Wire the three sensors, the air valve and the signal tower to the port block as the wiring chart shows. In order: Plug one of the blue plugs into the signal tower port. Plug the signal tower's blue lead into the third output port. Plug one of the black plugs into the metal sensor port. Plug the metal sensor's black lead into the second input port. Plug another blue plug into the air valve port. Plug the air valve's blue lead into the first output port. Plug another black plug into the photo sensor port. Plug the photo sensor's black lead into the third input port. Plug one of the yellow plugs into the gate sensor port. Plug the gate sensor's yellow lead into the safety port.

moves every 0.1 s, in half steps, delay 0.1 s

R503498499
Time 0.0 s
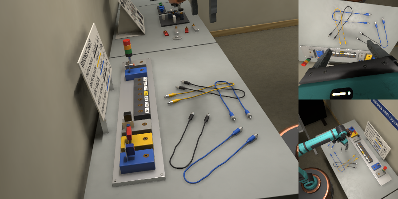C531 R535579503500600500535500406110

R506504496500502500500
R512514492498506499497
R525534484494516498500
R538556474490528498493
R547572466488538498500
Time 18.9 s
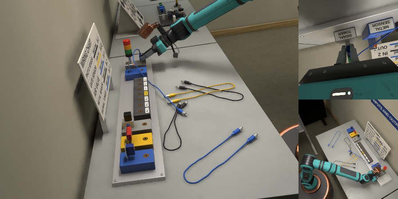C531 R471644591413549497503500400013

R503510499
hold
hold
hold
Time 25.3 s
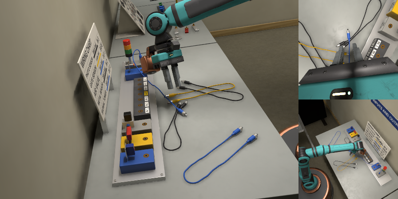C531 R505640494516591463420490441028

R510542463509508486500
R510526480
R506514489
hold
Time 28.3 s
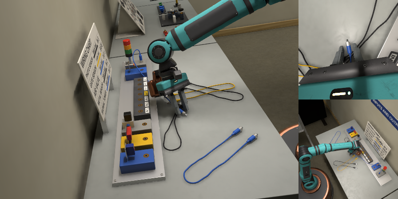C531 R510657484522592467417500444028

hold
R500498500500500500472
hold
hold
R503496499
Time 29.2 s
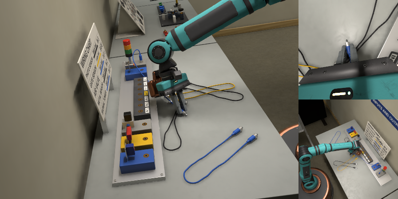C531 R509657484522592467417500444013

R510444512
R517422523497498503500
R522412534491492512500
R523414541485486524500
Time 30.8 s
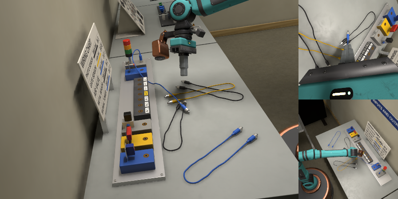C531 R515631503492587451443456431000

hold
R503498497500502500528
R501502492501502498500
R499504485502504494500
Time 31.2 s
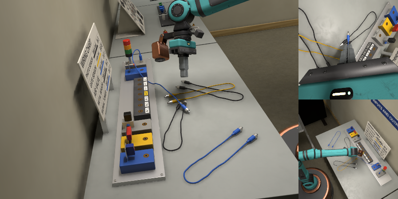C531 R515631502493587451441457432012

R495508479504508489500
R493514474508512479500
R492520471511518472500
R492526471512520468500
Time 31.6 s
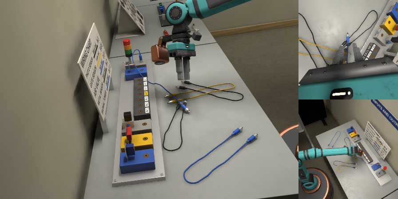C531 R514634498498589454433465434028

R493530474515522465500
R495534479517522466500
R494538481519522467500
R498540482520522469500
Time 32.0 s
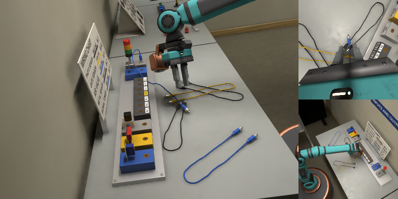C531 R512638495508591460422481440028

R498546482519520473500
R501548481516516480500
R501550479
R503548480
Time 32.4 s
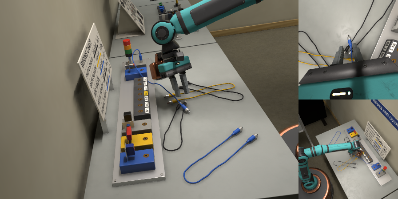C531 R512646492518593468415498448028

R505546481
R506544483
R509538486
R507528492
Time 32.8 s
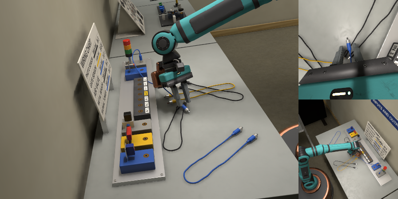C531 R512653490519593469414500448028

R506518496
hold
hold
hold
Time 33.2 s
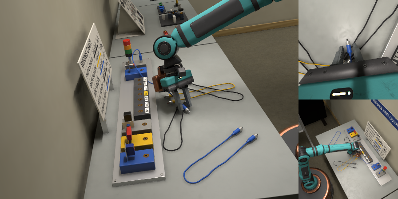C531 R513657489519593469414500448028

R503498499
hold
hold
R503496499500500500472
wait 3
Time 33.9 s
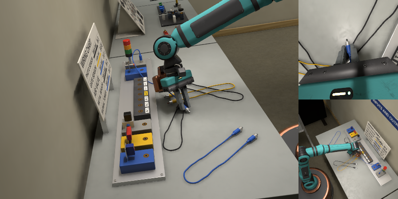C531 R513657489519593469414500448013

hold
hold
R502488501
R502476505
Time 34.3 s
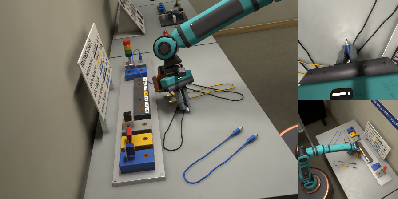C531 R513657489519593469414500448012

R503454514
R507436522
R512424530498496506500
R515420535493490514500
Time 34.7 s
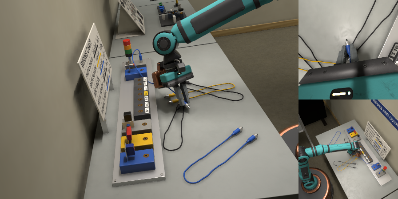C531 R513652491519593469414500449012

R519424541489484524500
R517430547486480531500
R514438548487478536500
R510448547489478536500
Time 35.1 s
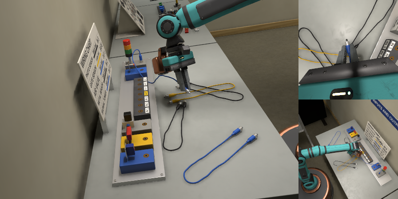C531 R515639498510593465420486442012

R509464533493484529500
hold
R504490506
hold
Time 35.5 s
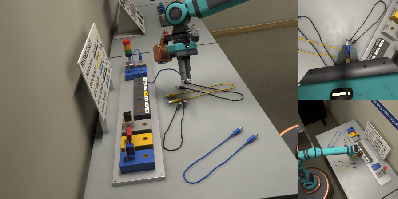C531 R516634503500592461428473437012

R503496499500500500500
hold
hold
R507494505499498504500
R514490514498494510500
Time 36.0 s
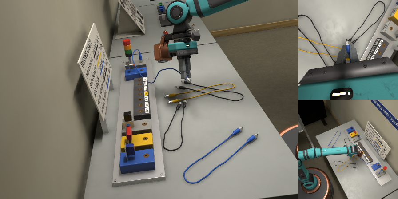C531 R516633503499592461428472436012

R534484530497490520500
R550480544496484528500
R562478557497482537500
R563480564498480540500
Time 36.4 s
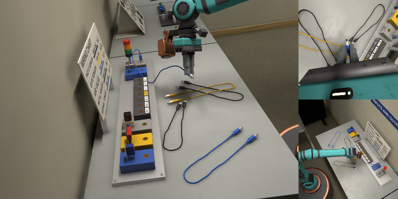C531 R521631508492591459435464433012

R560482567501480543500
R553484569503480544500
R544486570507480543500
R537486567509482544500
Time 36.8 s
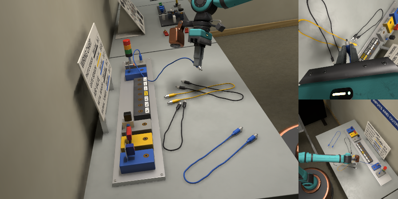C531 R530629518476587457453451427012

R527488564511482545500
R518490560514484544500
R506490558515486544500
R496492556518488543500
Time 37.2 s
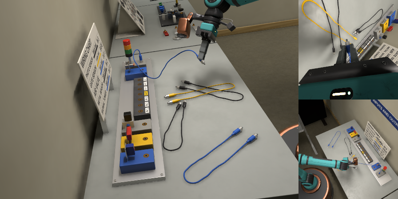C531 R534627529458581459475446419012

R484492554521488542500
R474494552525490541500
R461496547528492540500
R449498545530494539500
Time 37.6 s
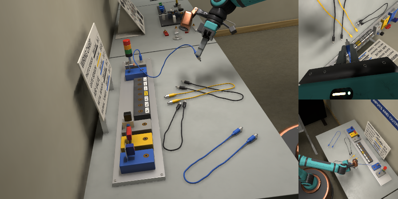C531 R531626537445575464490452413012

R434498539531494537500
R421500534534496534500
R410500530535498532500
R403502526534500528500
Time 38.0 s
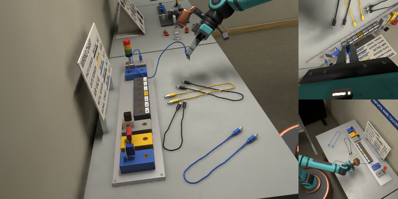C531 R521627543432568475501466406012

R401502520533502525500
R399504513533502521500
R397506506530502518500
R397508500529504515500
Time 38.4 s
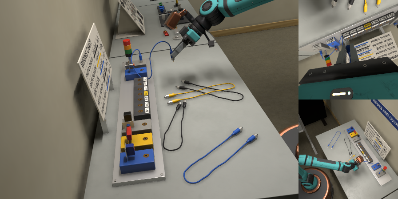C531 R503628547423562488504486401012

R398512494524504511500
R399514490520504510500
R400516488
R402522487
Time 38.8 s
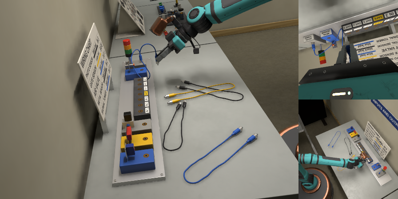C531 R487630546419559497503498400012

R405530486
R411538486
R430538487
R455532489
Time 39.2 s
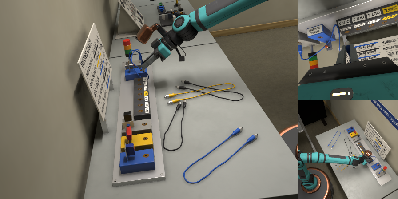C531 R472636544419559497503499400012

R479518494
hold
hold
hold
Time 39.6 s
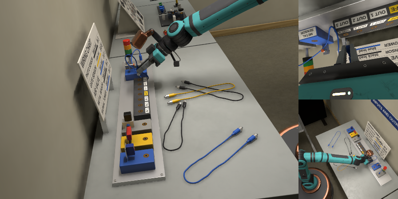C531 R469639544419559497503499400012

hold
R503500499
R501504498
R501508498
R501510498
R501510498
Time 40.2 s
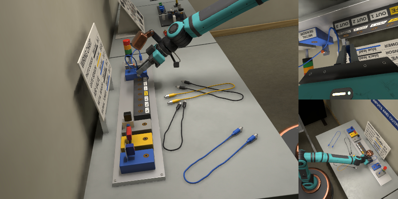C531 R469640544419559497503499400012

R503510499
R503510499
R503512499
R503512499
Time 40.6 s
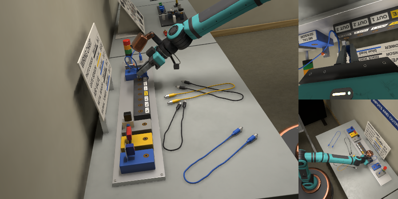C531 R469642544419558497503499400012

R503512499
R503512499
R503512499
R503514499
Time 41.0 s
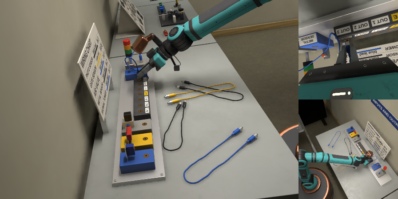C531 R469643544419558497503499400012

R503516499
R503518499
R503518499
hold
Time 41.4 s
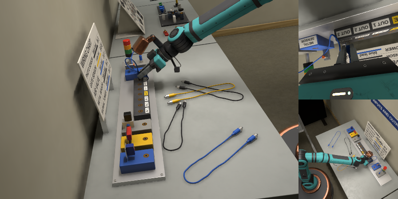C531 R469644544418557497503499400012

hold
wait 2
R500510500
R500504500
R500500500
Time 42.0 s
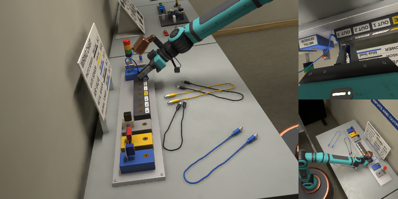C531 R469644544418557497503499400012

R502496501
R502494501
hold
hold
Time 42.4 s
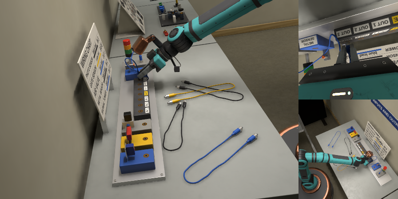C531 R469644544419558497503499400012

hold
hold
R503492499
hold
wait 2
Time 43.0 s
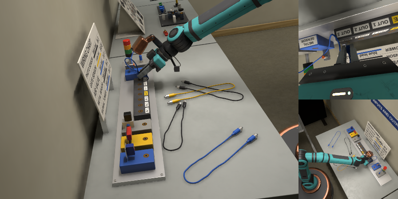C531 R469644544419559497503499400012

hold
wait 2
R503496499500500500500
hold
hold
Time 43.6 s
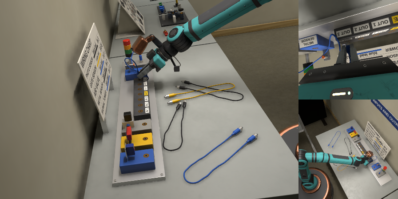C531 R469644544419559497503499400012

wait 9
R503496499500500500515
hold
hold
hold
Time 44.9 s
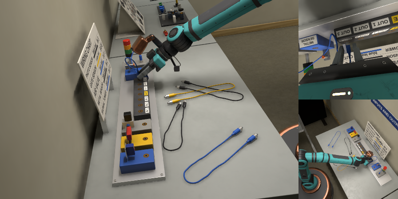C531 R469644543419559497503499400027

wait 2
R511488500501500503500
R524476498
R553456496
R575440494502498501500
R583436490509490499500
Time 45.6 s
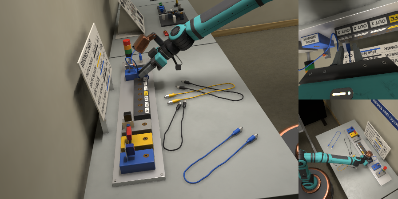C531 R472642543419559497503499400027

R580442487518482496500
R567456487528474493500
R556466487533470493500
R550472487535466492500
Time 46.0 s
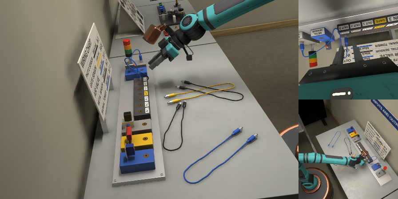C531 R485632541420560495512509401027

R544476486535466492500
R542480486535466492500
R540482485535466492500
R537486486535466492500
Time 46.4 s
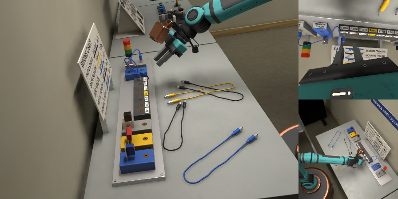C531 R491629540423564493528524407027

R535488487537466493500
R533490487534464494500
R533492487534464494500
R533494487535464492500
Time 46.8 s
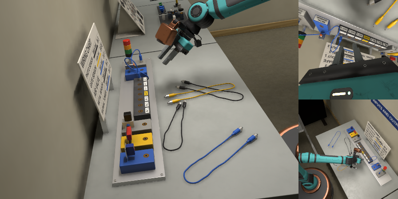C531 R496628538428568493546540420027

R531496486535466492500
R531496486535466492500
R528498487535466492500
R528498487535464492500
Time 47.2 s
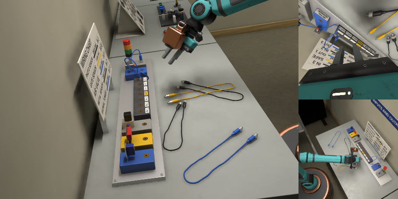C531 R501627536432573493561551439027

R528500489535464492500
R528502489533464491500
R528504489533466491500
R525504490533466491500
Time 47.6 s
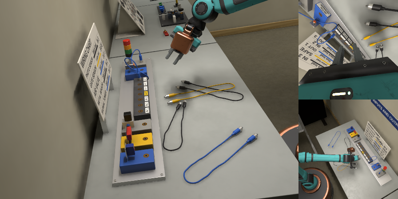C531 R505628534437578494574558466027

R525504490533466491500
R525504490533464491500
R523506489533464491500
R523508489536464490500
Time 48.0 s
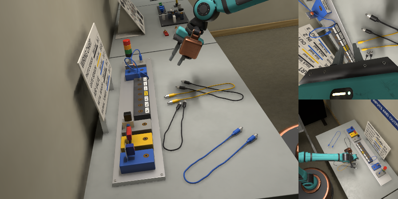C531 R508629532441581497581558488027

R521510489536464490500
R522512491534466489500
R522514491534466489500
R522516493534466489500
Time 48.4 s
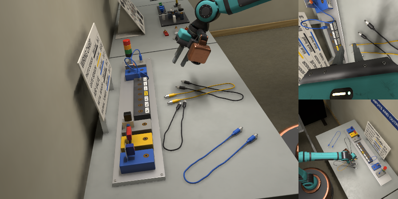C531 R512631531446584502583553518027

R521516491534464489500
R519516490534464489500
R518516492534466489500
R518518492534466489500
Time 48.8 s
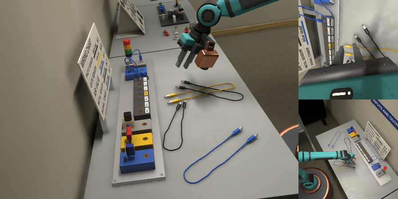C531 R515634529450586507581544540027

R517522494535466487500
R515524493533466487500
R512526496533466487500
R510528495533466487500
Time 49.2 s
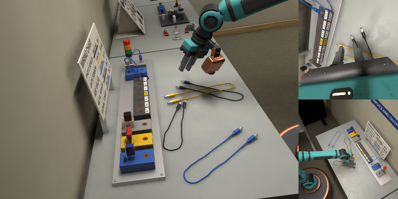C531 R517637528454587514574529561027

R509532499535466487500
R506538500535466485500
R501544503533468487500
R496542505525478490500
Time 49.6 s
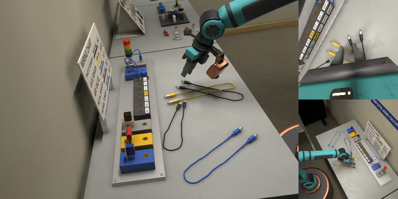C531 R518642528456587522562511578027

R493538506
R494526504
hold
hold
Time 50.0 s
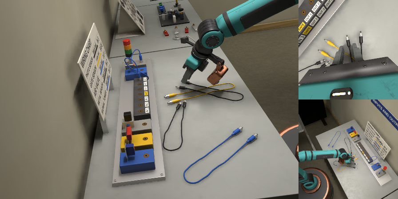C531 R517649529458587527555500584027

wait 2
R500500500
R500502500
R497506501
R497508503500498500500
